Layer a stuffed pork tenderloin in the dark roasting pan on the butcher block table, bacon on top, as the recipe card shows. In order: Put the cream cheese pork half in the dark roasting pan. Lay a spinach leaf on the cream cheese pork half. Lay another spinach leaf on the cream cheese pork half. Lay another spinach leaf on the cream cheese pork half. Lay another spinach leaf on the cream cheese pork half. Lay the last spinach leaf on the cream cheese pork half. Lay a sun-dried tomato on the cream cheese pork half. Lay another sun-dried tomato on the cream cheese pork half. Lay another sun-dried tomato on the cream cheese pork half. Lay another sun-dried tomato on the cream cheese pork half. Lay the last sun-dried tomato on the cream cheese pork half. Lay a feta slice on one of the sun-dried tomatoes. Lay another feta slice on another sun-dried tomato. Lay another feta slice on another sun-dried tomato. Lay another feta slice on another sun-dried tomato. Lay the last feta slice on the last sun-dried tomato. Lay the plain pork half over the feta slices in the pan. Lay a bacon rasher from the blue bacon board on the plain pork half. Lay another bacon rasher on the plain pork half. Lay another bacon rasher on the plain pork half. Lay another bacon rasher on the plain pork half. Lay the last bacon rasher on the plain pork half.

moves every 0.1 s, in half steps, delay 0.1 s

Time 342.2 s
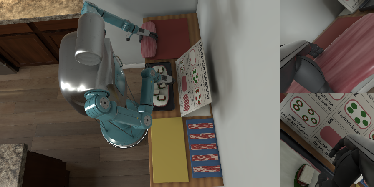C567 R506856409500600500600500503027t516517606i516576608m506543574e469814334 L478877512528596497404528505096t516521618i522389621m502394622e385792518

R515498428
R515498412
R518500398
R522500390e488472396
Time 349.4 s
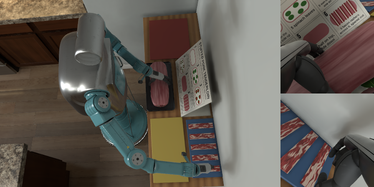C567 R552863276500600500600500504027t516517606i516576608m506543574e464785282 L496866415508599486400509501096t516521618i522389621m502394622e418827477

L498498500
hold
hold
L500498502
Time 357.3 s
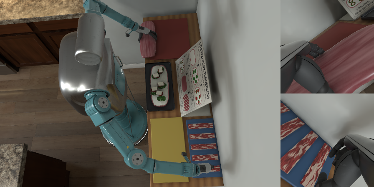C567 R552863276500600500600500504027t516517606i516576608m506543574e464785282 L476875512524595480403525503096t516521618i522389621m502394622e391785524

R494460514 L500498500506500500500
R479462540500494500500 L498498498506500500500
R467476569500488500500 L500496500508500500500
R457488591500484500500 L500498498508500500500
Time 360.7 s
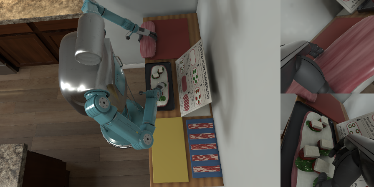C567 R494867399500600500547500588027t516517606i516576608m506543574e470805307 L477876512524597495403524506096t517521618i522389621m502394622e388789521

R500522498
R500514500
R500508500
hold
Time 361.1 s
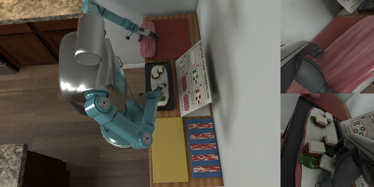C567 R495871399500600500547500588027t516517606i516576608m506543574e469806308 L477876512524597495403524506096t517521618i522389621m502394622e388789521

hold
Rt501505500i501495500
hold
Ri501495500
Rt500502500i500495500
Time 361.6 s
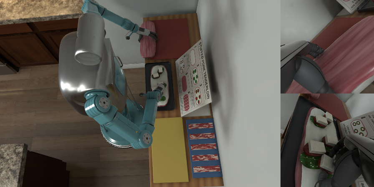C567 R495871399500600500547500588021t517521606i517572608m506543573e469806308 L477876512524597495403524506096t517521618i522389621m502394622e388789521

Ri500495500
Ri500499500
Rt500498500i501498499
Rt500501499i501496498m500500498
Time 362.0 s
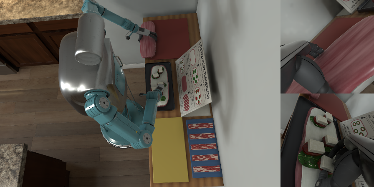C567 R495871399500600500547500588019t516522607i517569608m506543573e469806308 L477876512524597495403524506096t517521618i522389621m502394622e388789521

Rt500503499i501495498m500500497
R500502498m500500497
Rt501505499i501493498m500500497
Rm500500497
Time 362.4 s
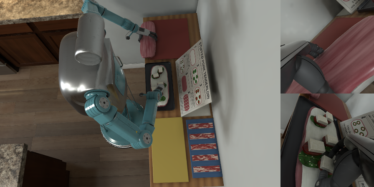C567 R495871399500600500547500588018t517523606i518568607m506543570e469806308 L477876512524597495403524506096t517521618i522389621m502394622e388789521

Rt500505499m500500497
Rm500500497
R500498500
R500492500t499505498m500500497
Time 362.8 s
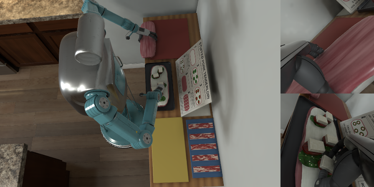C567 R495871399500600500547500588017t517524607i518567608m506543566e469806308 L477876512524597495403524506096t517521618i522389621m502394622e388789521

R500482498
R500472498t500505498i501492498m500501498
R500476500
R500488500
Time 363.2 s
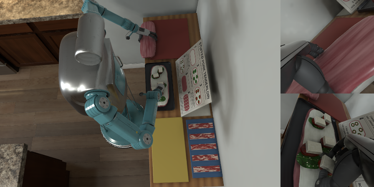C567 R495868398500600500547500588017t517524607i518567608m506544564e470805307 L477876512524597495403524506096t517521618i522389621m502394622e388789521

hold
hold
hold
R504500488500488500500
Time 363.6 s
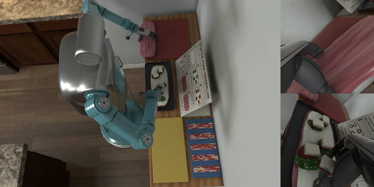C567 R495866398500600500547500588017t518524607i517567609m506544563e470804307 L477876512524597495403524506096t517521618i522389621m502394622e388789521

R508500478500474500500
R512502470500466500500e530452478
R515504466500466502500
R512508470500472502500
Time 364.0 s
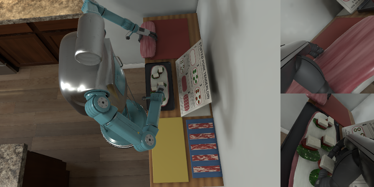C567 R497867393500600500526500596017t518524607i517567609m506544563e476796303 L477876512524597495403524506096t517521618i522389621m502394622e388789521

R508510478500480500500
R504506488500490500500
hold
Rt498505498i501492496m500501499
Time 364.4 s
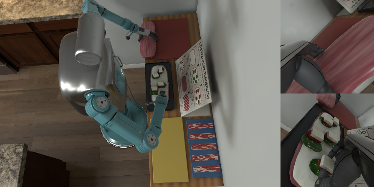C567 R498868390500600500517500598017t518524607i517567609m506544563e477793302 L477876512524597495403524506096t517521618i522389621m502394622e388789521

hold
hold
R496500500
hold
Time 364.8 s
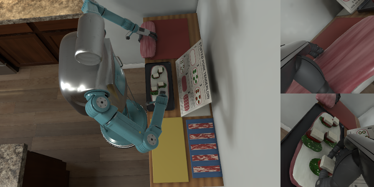C567 R498868390500600500518500598017t516524607i517567609m506545563e477793302 L477876512524597495403524506096t517521618i522389621m502394622e388789521

R496502498
R498504498
R498508498
R500508500
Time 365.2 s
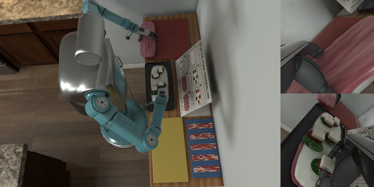C567 R497869390500600500518500598017t516524607i517567609m506545563e477793302 L477876512524597495403524506096t517521618i522389621m502394622e388789521

R500508500
R500506500
hold
R500502500
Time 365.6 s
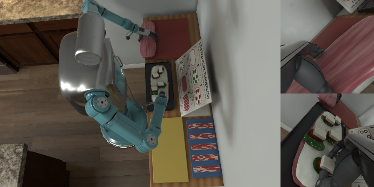C567 R498870390500600500518500598017t516524607i517567609m506545563e477794302 L477876512524597495403524506096t517521618i522389621m502394622e388789521

hold
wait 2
Rt500503499i501496498
Rt500500499i500499500
Rt500499500i500501500
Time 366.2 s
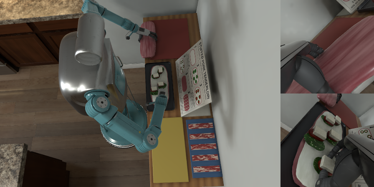C567 R498871390500600500518500598017t516524607i517567609m506545563e477794302 L477876512524597495403524506096t517521618i522389621m502394622e388789521

Rt500498500i500502500
Rt500497500i500503500
Rt499497500i499504500m500500501
Rt499494500i499508499m500499505
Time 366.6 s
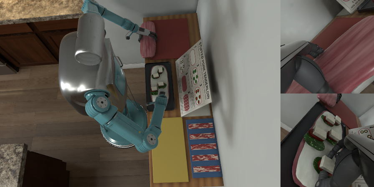C567 R498870390500600500518500598022t516521607i517570609m506545563e477794302 L477876512524597495403524506096t517521618i522389621m502394622e388789521

Rt500497500i499506499m500499506
Rm500500506
Rt501500499m500500506
Rm500499505
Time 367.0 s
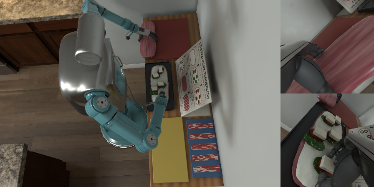C567 R498871390500600500518500598028t516518607i516576608m506544570e477794302 L477876512524597495403524506096t517521618i522389621m502394622e388789521

Rm500499504
R498492500
R498476500
R500466508500498500500
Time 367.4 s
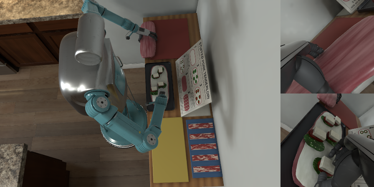C567 R497869390500600500518500598027t517518606i516576608m506543574e477794302 L477876512524597495403524506096t517521618i522389621m502394622e388789521

R502464522500494500500
R503470546500488500500
R503484572500482500500
R503496582500480500500
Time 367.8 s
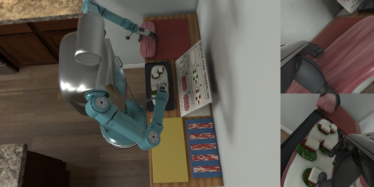C567 R498863399500600500509500600027t517518606i516576608m506543574e482792309 L477876512524597495403524506096t517521618i522389621m502394622e388789521

R501500578500482500500
R501500566500486500500
R501500550502488500500e515496552
R502500532502492500500
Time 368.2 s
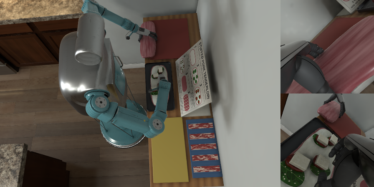C567 R498863414500600500498500600027t517518606i516576608m506543574e486792323 L477876512524597495403524506096t517521618i522389621m502394622e388789521

R502498514
hold
hold
hold
R498518498500496500500
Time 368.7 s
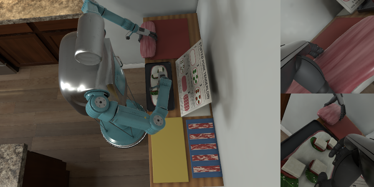C567 R498862415500600500497500600027t517518606i516576608m506543574e487792325 L477876512524597495403524506096t517521618i522389621m502394622e388789521

R498534498500492500500
R498538500
R500530500
R498522498
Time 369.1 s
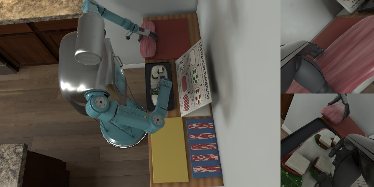C567 R498869415500600500493500600027t517518606i516576608m506543574e485795327 L477876512524597495403524506096t517521618i522389621m502394622e388789521

R500514500
R500506500
hold
R500502498
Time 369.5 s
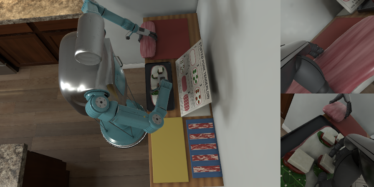C567 R498871415500600500493500600027t517518606i516576608m506543574e485796327 L477876512524597495403524506096t517521618i522389621m502394622e388789521

hold
Rt500502500i501497499
Rt500505500i501495499
Ri500495500
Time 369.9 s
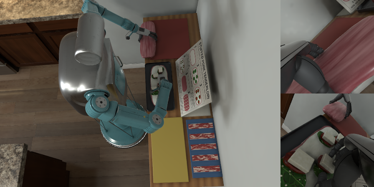C567 R498871415500600500493500600026t516519606i517575608m506543574e485796327 L477876512524597495403524506096t517521618i522389621m502394622e388789521

Ri500495500
Ri500495500
Rt500501500i500499500
Rt500497500
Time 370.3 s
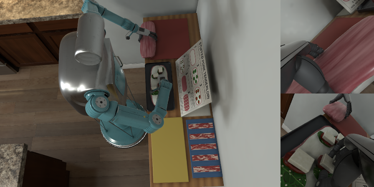C567 R498871415500600500493500600019t517523606i517569608m506543574e485796328 L477876512524597495403524506096t517521618i522389621m502394622e388789521

Rt500501499i500496499m500500499
Rt500502499m500500497
Rm500500497
Rt501503500i501495499m500500497
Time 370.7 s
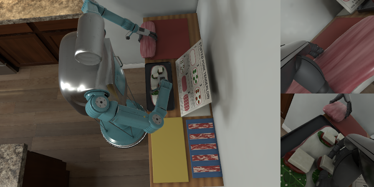C567 R498871415500600500493500600018t517523606i517568607m506543572e485796328 L477876512524597495403524506096t517521618i522389621m502394622e388789521

Rt500504499i501494498m500500497
Ri501493498m500500497
R500496500t499505499m500500497
R500488498
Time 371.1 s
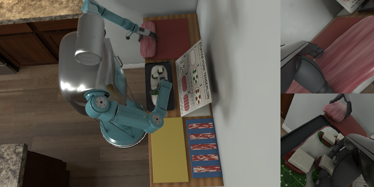C567 R498871415500600500493500600017t518524606i517568608m506544568e485796327 L477876512524597495403524506096t517521618i522389621m502394622e388789521

R504482494500494500500i501493497m500500497
R510480490500490500500
R512492488500488500500
R510504488500490500500t499505497m500501498
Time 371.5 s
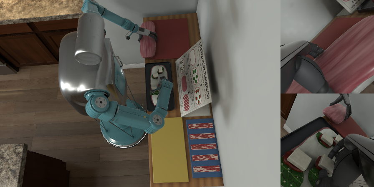C567 R499868414500600500488500599016t517524607i517567608m506544565e486794326 L477876512524597495403524506096t517521618i522389621m502394622e388789521

R506506492500494500500
hold
hold
hold
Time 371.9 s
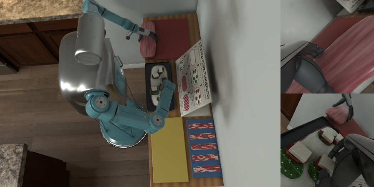C567 R501869413500600500484500599017t517524607i517567608m506545563e486794326 L477876512524597495403524506096t517521618i522389621m502394622e388789521

R500492498
R500486496500504500500
R506490486500512500500
R508498478500518500500
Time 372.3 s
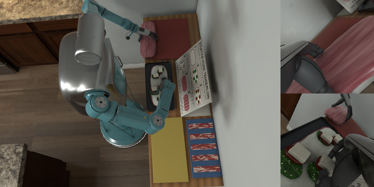C567 R501867412500600500487500599017t517524607i517567608m506545563e486793325 L477876512524597495403524506096t517521618i522389621m502394622e388789521

R506506482500514500500
R500512492e500500494
R500510496
hold
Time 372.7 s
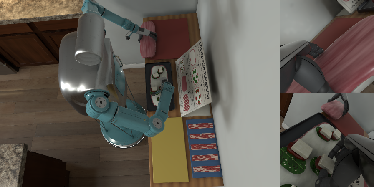C567 R502869409500600500494500600017t517524607i517567608m506545563e486793322 L477876512524597495403524506096t517521618i522389621m502394622e387789521

hold
R500500500
hold
R500504500
R500508500
R500510500
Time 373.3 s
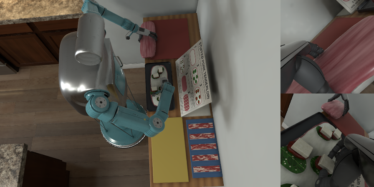C567 R502869409500600500494500600017t517524607i517567608m506545563e486794322 L477876512524597495403524506096t517521618i522389621m502394622e388789521

hold
R498504500
hold
R500502500
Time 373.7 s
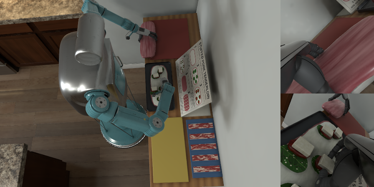C567 R502870409500600500494500600017t517525607i517567608m506545563e485794323 L477876512524597495403524506096t517521618i522389621m502394622e388789521

hold
hold
hold
Rt499502499i500496499
Rt500500501i500499500
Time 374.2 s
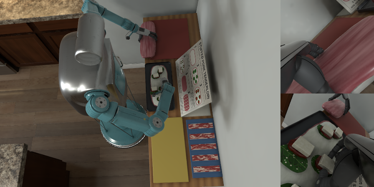C567 R502871409500600500494500600017t517525607i517567608m506545563e485794323 L477876512524597495403524506096t517521618i522389621m502394622e388789521

Rt500499500i500501500
Rt500498500i500502500
Rt500497500i500503499
Rt500496500i500504500m500500501
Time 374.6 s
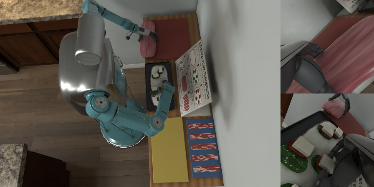C567 R502871409500600500494500600019t517523607i517569608m506545563e485794323 L477876512524597495403524506096t517521618i522389621m502394622e388789521

Rt499495500i499507500m500499505
Rm500498507
Rm500499507
Rm500500506
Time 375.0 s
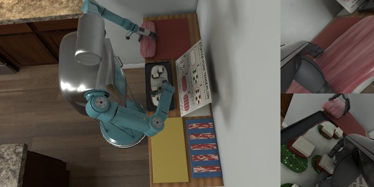C567 R502871409500600500494500600027t516518607i516576608m506543570e485794323 L477876512524597495403524506096t517521618i522389621m502394622e388789521

hold
hold
R500492500
R500480500
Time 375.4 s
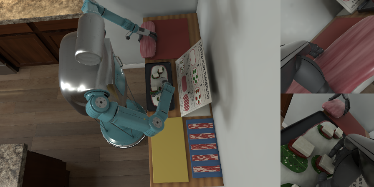C567 R502870409500600500494500600027t516518607i516576608m506543574e486794323 L477876512524597495403524506096t517521618i522389621m502394622e388789521

R498470498500502500500
R496462494500504500500m500500501
R490466488500512500500
R480482480500524500500
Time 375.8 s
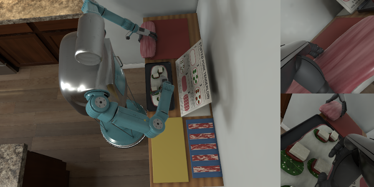C567 R501863408500600500499500600027t516518607i516576608m506543574e486791319 L477876512524597495403524506096t517521618i522389621m502394622e388789521

R474496476500532500500
R472500476500534500500
R474500476500534500500
R474500476500534500500
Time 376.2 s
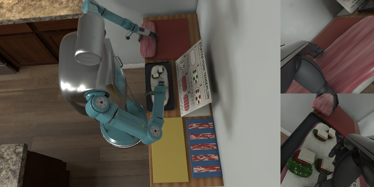C567 R495863403500600500522500597027t516518607i516576608m506543575e481795311 L477876512524597495403524506096t517521618i522389621m502394622e388789521

R476500476500532500500
R478500476502530500500
R484500482500530500500
R492500492500532500500
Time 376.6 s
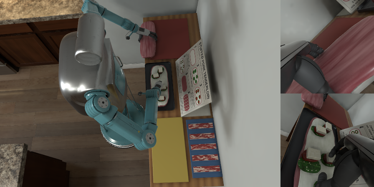C567 R491862398500600500544500590027t516518607i516576608m506543575e473801305 L477876512524597495403524506096t517521618i522389621m502394622e388789521

R498500498500540500500
R498502500500554500500e468538518
R498502500500564500500
R500500500500566498500
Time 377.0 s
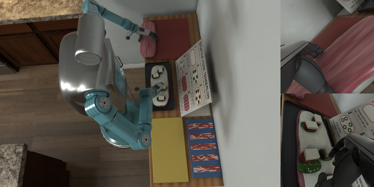C567 R491863398499600500570500572027t516518607i516576608m506543575e468807307 L477876512524597495403524506096t516521618i522389621m502394622e388789521

R500500500498568498500
R500500500498568500500e469542554
R498500500500560500500
R498500500500546500500
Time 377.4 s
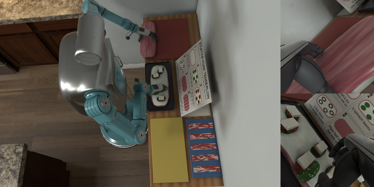C567 R491862398500600501597500525027t516518607i516576608m506543575e459818318 L477876512524597495403524506096t517521618i522389621m502394622e388789521

R500502500498530500500
hold
R500500500
hold
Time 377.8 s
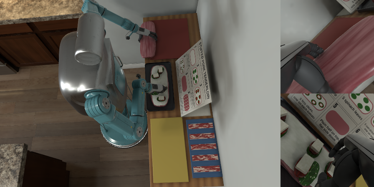C567 R491863398500600500599500512027t516518607i516576608m506543575e457820322 L477876512524597495403524506096t516521618i522389621m502394622e388789521

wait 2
Rt500503500i500497500
Rt501505500i501495500
Ri501495500
Ri501495500
Ri500495500
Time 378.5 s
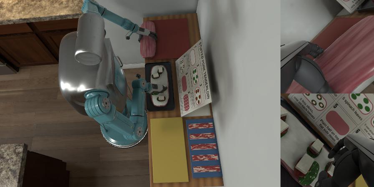C567 R491863398500600500599500512020t517522607i517571608m506543575e457820322 L477876512524597495403524506096t517521618i522389621m502394622e388789521

Rt500501500i500495500
Rt499496500i500495500
Ri501495500
Ri501495500
